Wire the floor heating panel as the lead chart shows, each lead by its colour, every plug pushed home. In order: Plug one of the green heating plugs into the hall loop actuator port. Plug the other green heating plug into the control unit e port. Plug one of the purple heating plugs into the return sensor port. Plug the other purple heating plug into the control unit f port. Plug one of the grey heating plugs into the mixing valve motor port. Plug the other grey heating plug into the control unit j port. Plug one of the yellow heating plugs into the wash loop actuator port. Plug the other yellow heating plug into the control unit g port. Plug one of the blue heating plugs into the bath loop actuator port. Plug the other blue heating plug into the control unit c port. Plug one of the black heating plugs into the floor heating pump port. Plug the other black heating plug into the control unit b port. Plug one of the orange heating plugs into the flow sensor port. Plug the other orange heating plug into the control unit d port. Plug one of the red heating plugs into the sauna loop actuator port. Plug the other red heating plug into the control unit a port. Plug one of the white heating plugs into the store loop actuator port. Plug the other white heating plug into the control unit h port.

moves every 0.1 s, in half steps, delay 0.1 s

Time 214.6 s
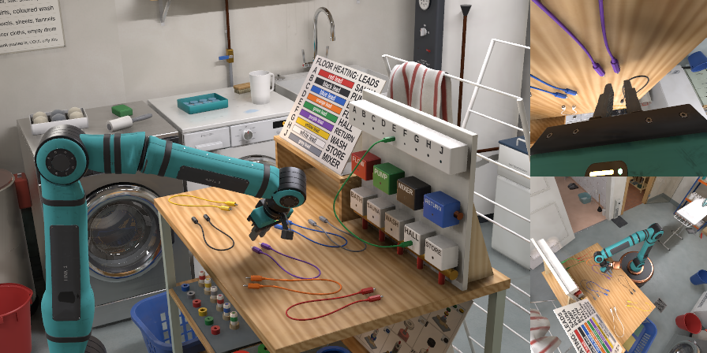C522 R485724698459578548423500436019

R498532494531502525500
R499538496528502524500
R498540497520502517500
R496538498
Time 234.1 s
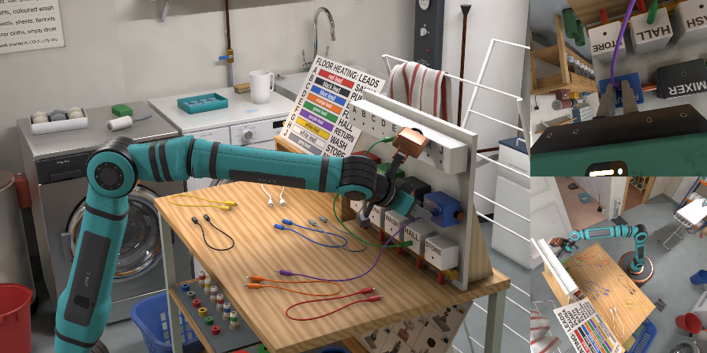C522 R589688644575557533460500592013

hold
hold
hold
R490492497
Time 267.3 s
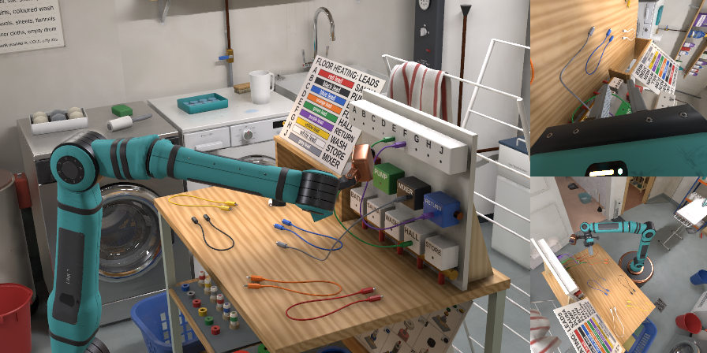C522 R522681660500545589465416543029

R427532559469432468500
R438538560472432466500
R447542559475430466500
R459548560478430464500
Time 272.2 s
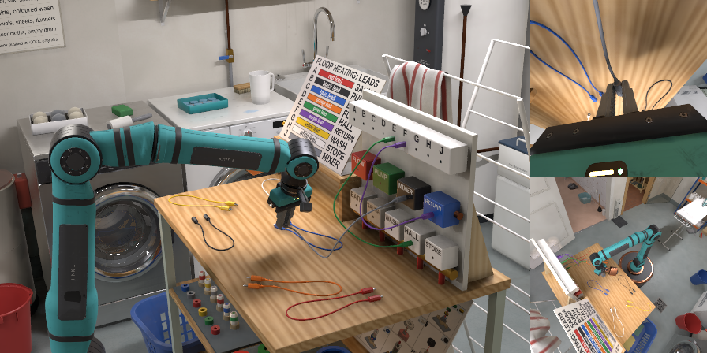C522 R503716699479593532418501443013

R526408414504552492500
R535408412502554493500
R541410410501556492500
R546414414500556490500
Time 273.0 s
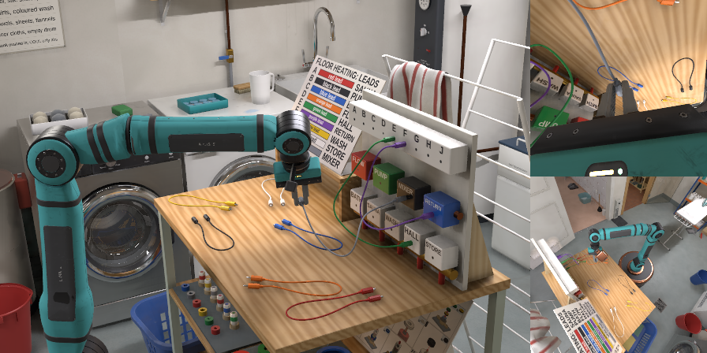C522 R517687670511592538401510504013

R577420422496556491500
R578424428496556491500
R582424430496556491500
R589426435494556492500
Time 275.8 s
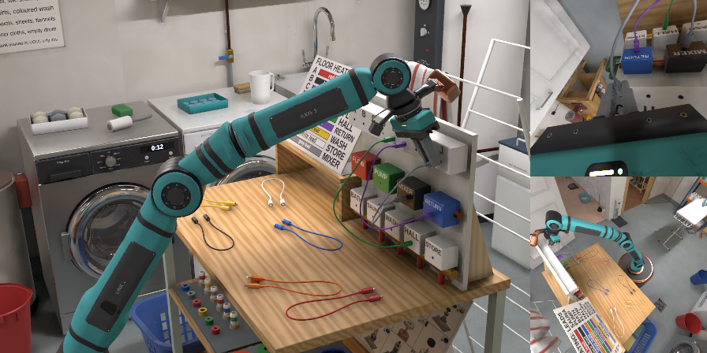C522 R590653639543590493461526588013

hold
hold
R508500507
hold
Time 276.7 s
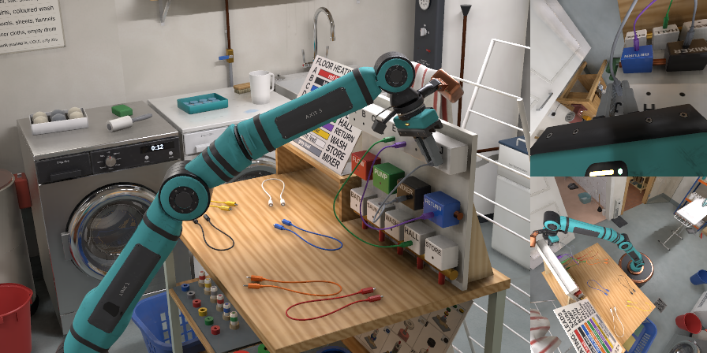C522 R592653639542591492461526588013

hold
R493490500
R482480499
R466466498
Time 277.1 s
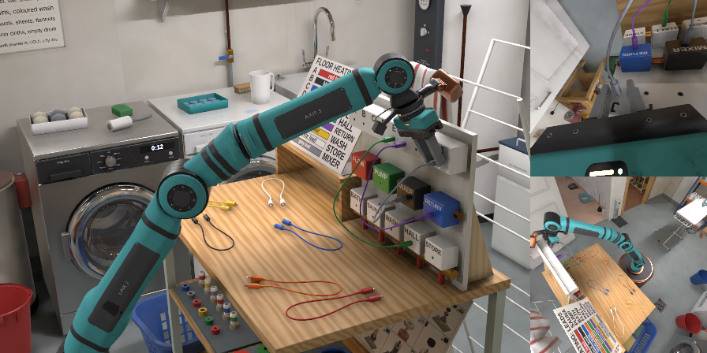C522 R592654640543590493460526588029

R438450503502502499500
R416444514502504499500
R397462538503508498500
R389492562505512496500
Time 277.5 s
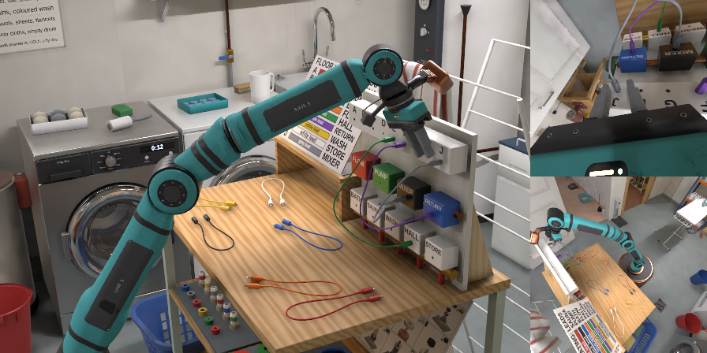C522 R584647641543590493462525589029

R386522581506514495500
R386538588506516495500
R389544589506516495500
R392544586508516494500
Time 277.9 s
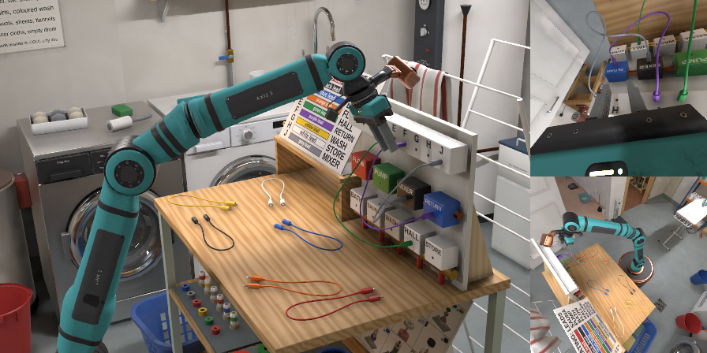C522 R565649653545589492469523592029

R393544588508516494500
R396546591509516496500
R401548595508518497500
R405550597508518497500
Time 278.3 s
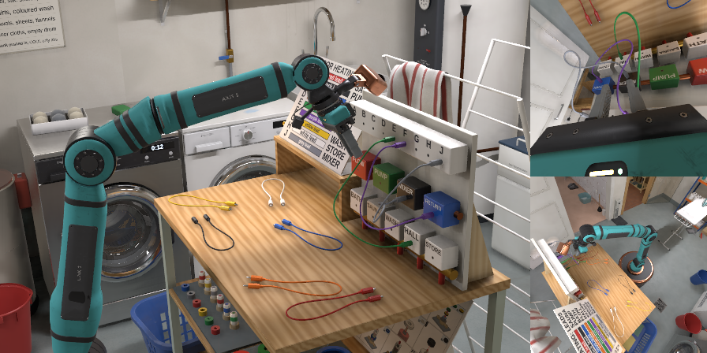C522 R550656666547588492478521595029

R405552597506518495500
R404554600506518495500
R403556598506518495500
R404558595506518495500
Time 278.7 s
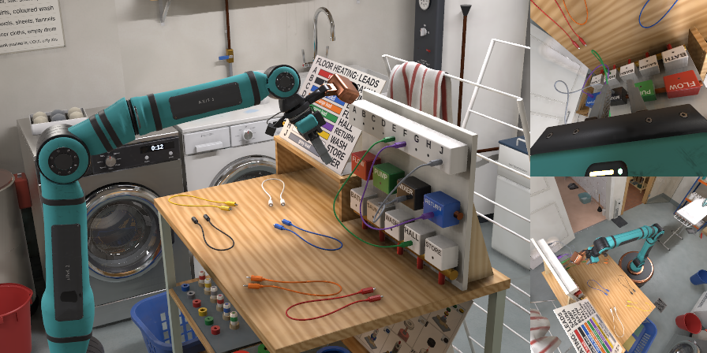C522 R534666683548587490490517598029

R404560595506518495500
R405560597506518495500
R409560599506518495500
R410562598508518497500
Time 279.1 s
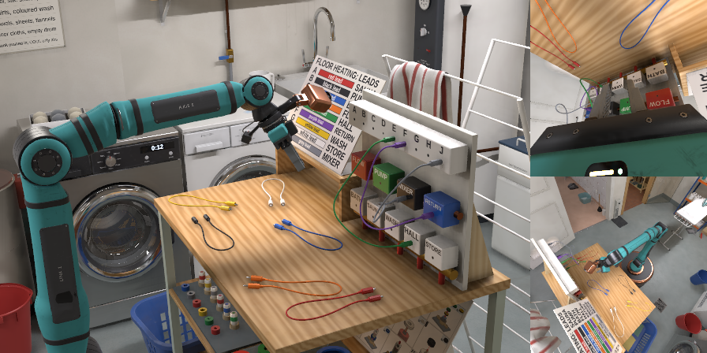C522 R517676700550586487501514599029

R409564596508518497500
R406566596506518495500
R405566597505518496500
R406566599505518496500
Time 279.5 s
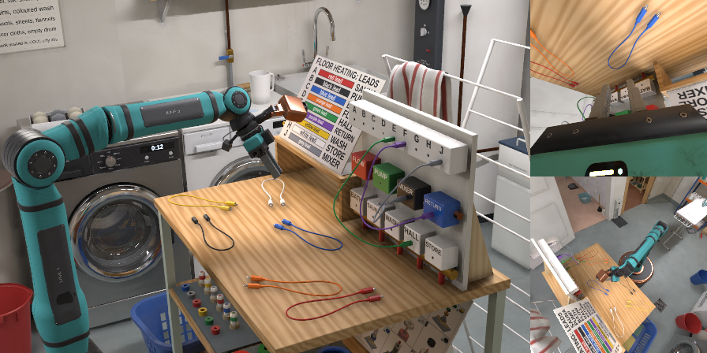C522 R500689719551584484514510598029

R410566601505520496500
R416568601505520496500
R421570602505520496500
R424572600505520496500
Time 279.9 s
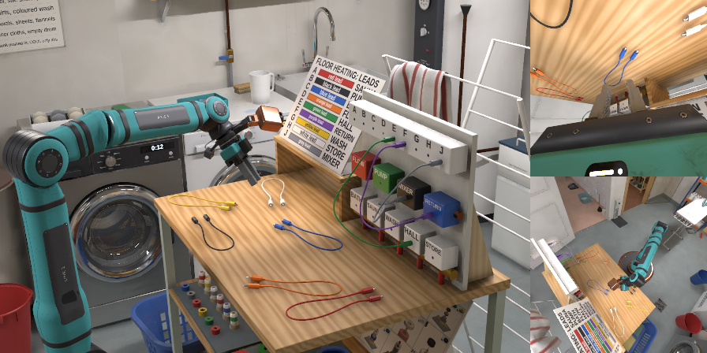C522 R485700737552583480526507596029

R423572598505520496500
R423570598505520496500
R425568594505518496500
R432562587506516498500
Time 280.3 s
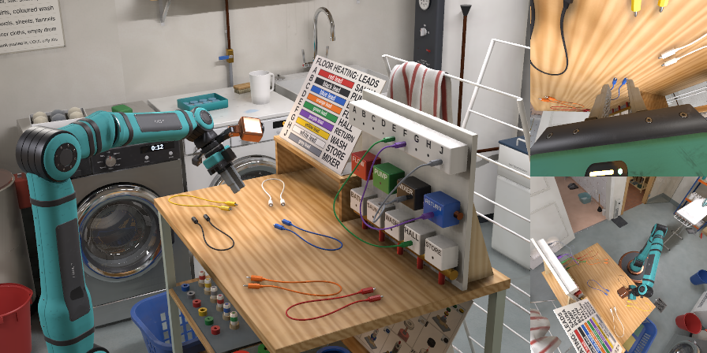C522 R472713754552582476538503593029

R446548569504514499500
R462532550503510500500
R478516528
hold
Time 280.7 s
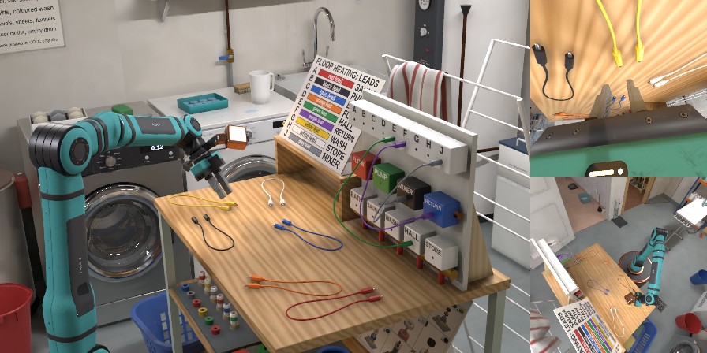C522 R462722768551582473546500589029

hold
hold
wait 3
R501496494
hold
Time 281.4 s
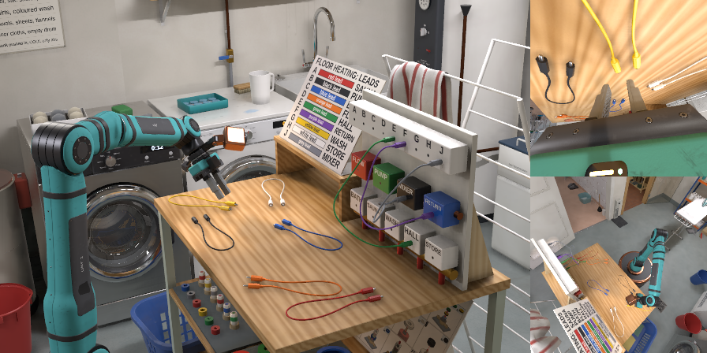C522 R461723770551582473546500589029

hold
R500498497
hold
hold
R497504500496500491500
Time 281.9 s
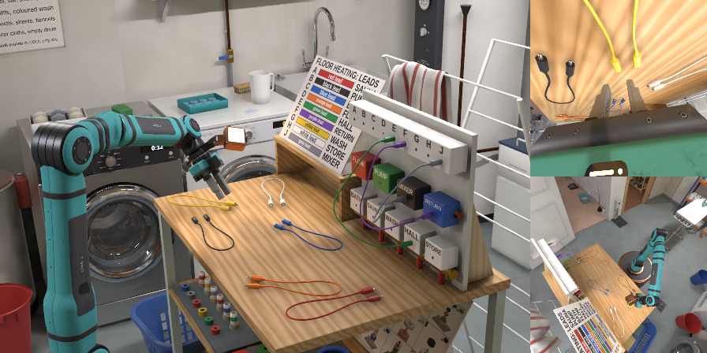C522 R461723769550582473546500589029

R496510501491498481500
R494516502486496471500
R497520502485494466500
R495526504484494465500
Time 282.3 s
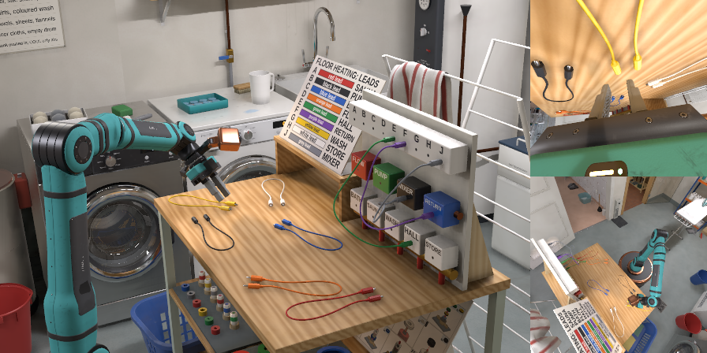C522 R460726770560574470545500589029

R498532504485494466500
R497536502487496475500
R497534500
R496524498
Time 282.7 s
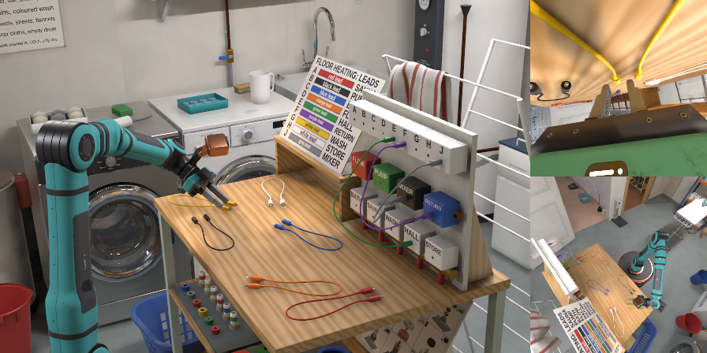C522 R460732771573559466542500591029

hold
hold
R500500497500500500471
hold
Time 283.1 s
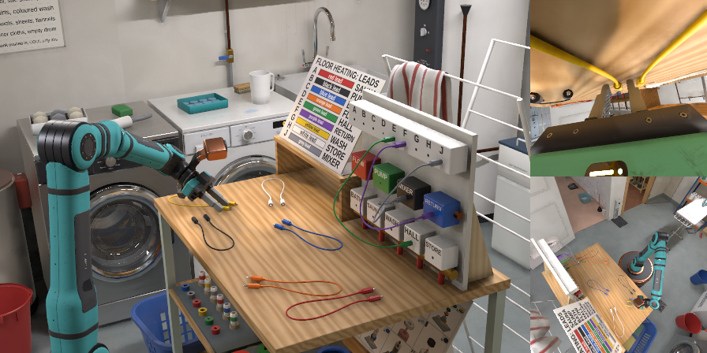C522 R460734771574558465542500591027

hold
hold
R499496496
R501482494
R502464496
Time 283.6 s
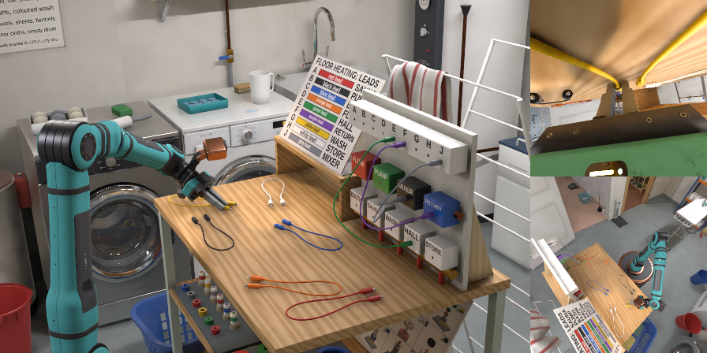C522 R460734771574558466542500591012

R501440494
R500426493
R500430493502500499500
R499444496
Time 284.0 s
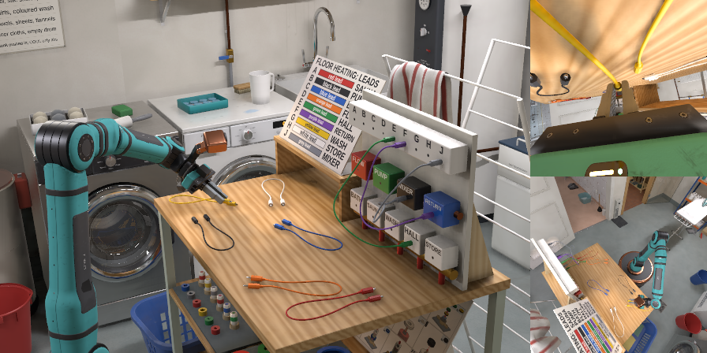C522 R460726770574558465542500591012

R499466498
hold
hold
hold
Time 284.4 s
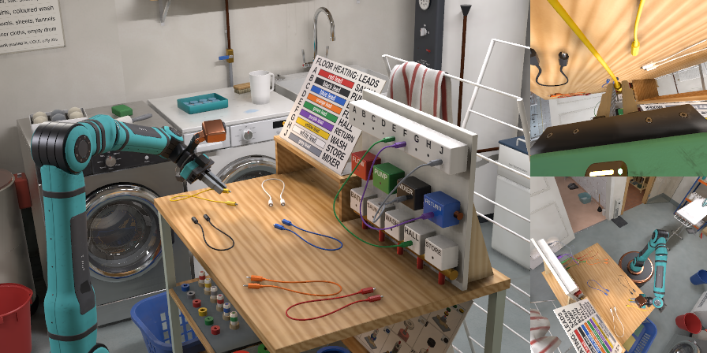C522 R460719770574558466542500591012

hold
R507488485494498502500
R515476469488494504500
R529460444479488508500
R538448423473482510500
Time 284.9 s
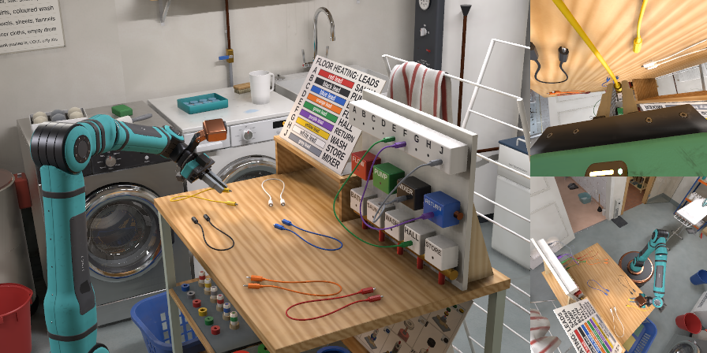C522 R461717768574558465541503591012

R547438406467480512500
R552432395464478512500
R557428391465478510500
R557426389466478508500
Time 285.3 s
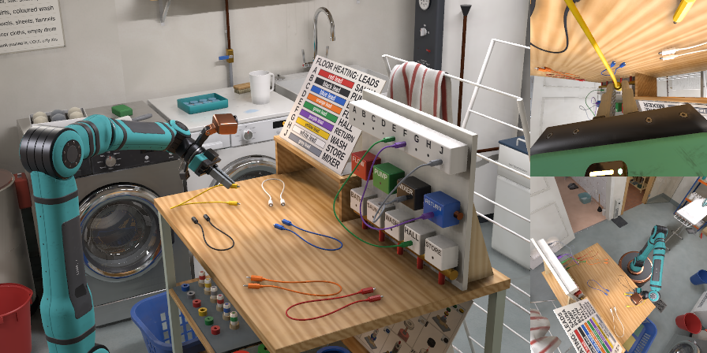C522 R468708754574556462530523593012

R558426386468476506500
R558426383469476505500
R557426384471476504500
R555426388472476503500
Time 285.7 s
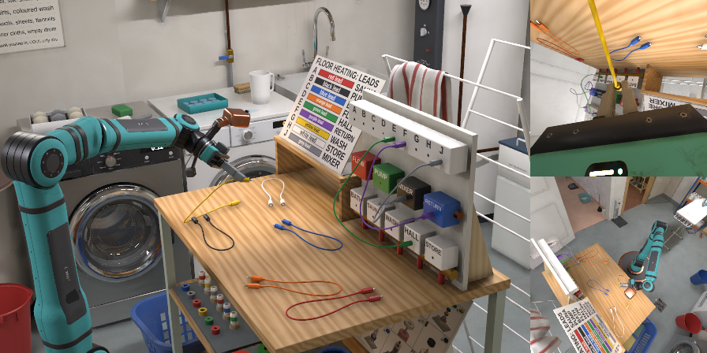C522 R477697737576553462517540590012

R552424392474476502500
R549422395477476499500
R548422393480476500500
R548426390482474499500
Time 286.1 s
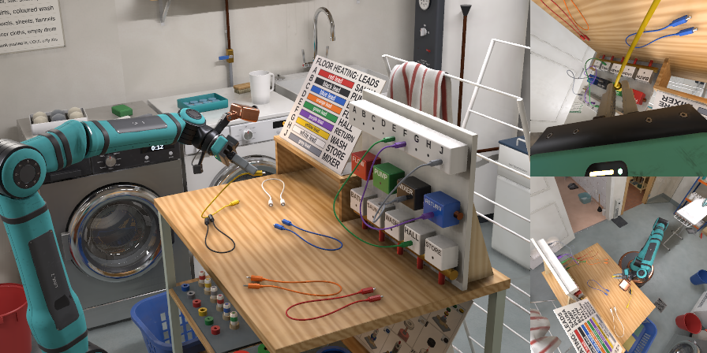C522 R487685718579549465503555583012

R556438387480474497500
R566452387479474495500
R576478387476474495500
R580506389474474494500
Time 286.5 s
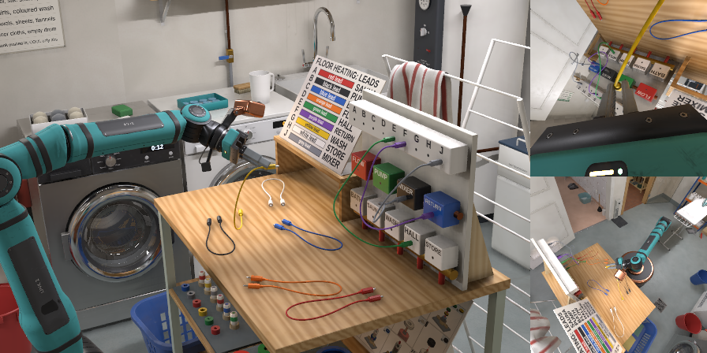C522 R497673696585545472490566574012

R582536398472476493500
R578562411474478492500
R574588428474482492500
R570606439476484491500
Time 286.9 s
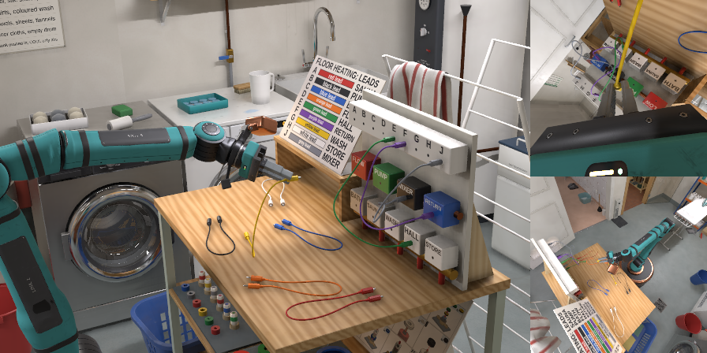C522 R511677679590538479482577561012

R563618451476486491500
R561622458479488491500
R564614473481490491500
R572604487485492493500
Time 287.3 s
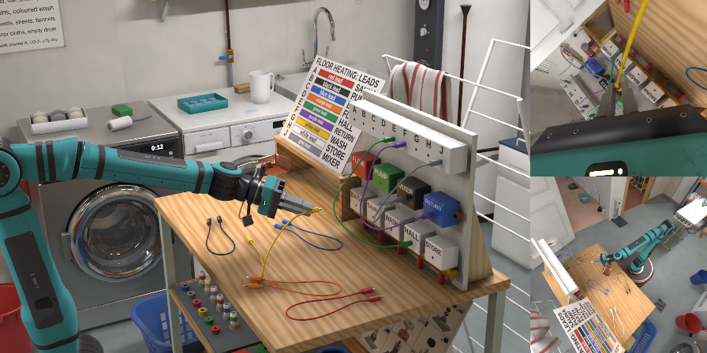C522 R523696669594530482482586547012

R582580507489494495500
R587556521492496496500
R587532531
R584516533
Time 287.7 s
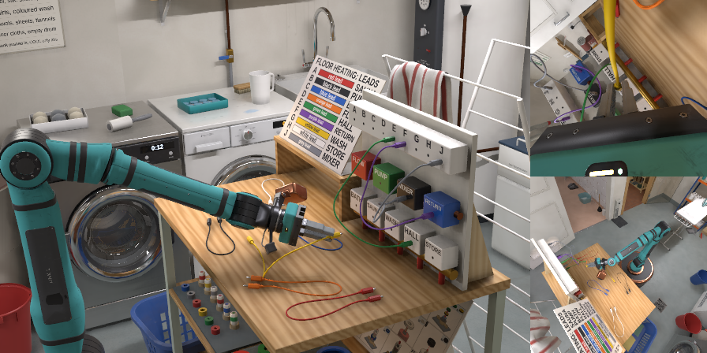C522 R537712669595526483483590540012

R581508533
R581506533
R582506534
R580506538
